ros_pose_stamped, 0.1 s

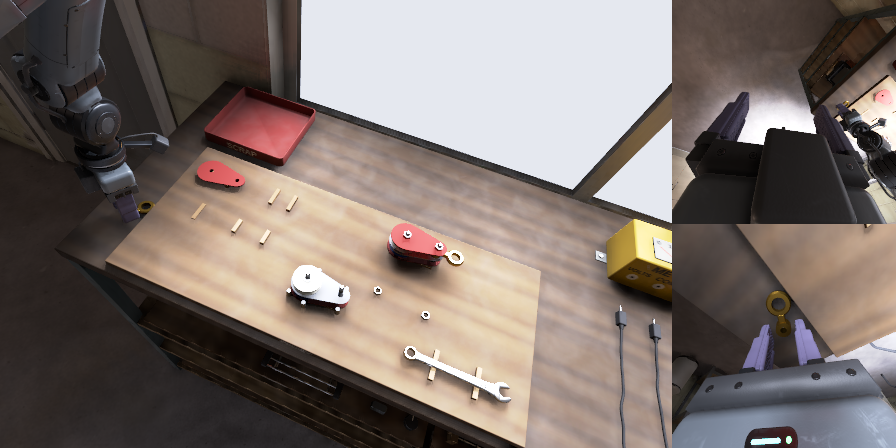R 367 -308 30, -5 7 -100, -80 -60 0, 32. L 527 -7 350, 0 0 -100, 0 -100 0, 94. Camera -86 -631 632, 57 -10 -82, -5 -99 9
right_pose: {position: {x: 0.3667, y: -0.3077, z: 0.0305}, orientation: {x: -0.894, y: 0.445, z: 0.041, w: 0.021}}
right_gripper: {position: 0.0320}
left_pose: {position: {x: 0.5271, y: -0.0069, z: 0.3495}, orientation: {x: 1.000, y: 0.000, z: 0.000, w: 0.000}}
left_gripper: {position: 0.0940}

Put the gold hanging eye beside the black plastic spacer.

right_pose: {position: {x: 0.3671, y: -0.3070, z: 0.0246}, orientation: {x: -0.894, y: 0.445, z: 0.040, w: 0.021}}
left_pose: {position: {x: 0.5270, y: -0.0070, z: 0.3494}, orientation: {x: 1.000, y: 0.000, z: 0.000, w: 0.000}}
